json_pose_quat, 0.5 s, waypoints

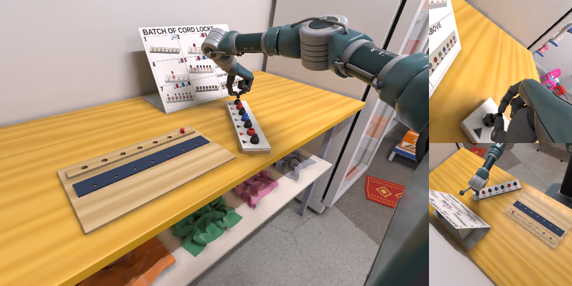R 646 -421 52, -4 -4 -100, -33 -94 6, 1, tips 18 34 106, 20 56 108, 6 45 63, -10 43 56, -22 42 51. Base. Camera 138 249 367, 57 -62 -53, -71 -70 4
{"arm": {"position": [0.646, -0.421, 0.052], "rotation": [0.025, 0.985, -0.170, -0.016], "gripper": 0.001, "thumb": [0.018, 0.034, 0.106], "index": [0.020, 0.056, 0.108], "middle": [0.006, 0.045, 0.063], "ring": [-0.010, 0.043, 0.056], "little": [-0.022, 0.042, 0.051]}, "base": [0.000, 0.000, 0.000]}

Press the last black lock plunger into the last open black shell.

{"arm": {"position": [0.646, -0.421, 0.050], "rotation": [0.026, 0.985, -0.170, -0.016], "gripper": 0.000, "thumb": [0.018, 0.041, 0.104], "index": [0.020, 0.049, 0.104], "little": [-0.021, 0.041, 0.052]}}
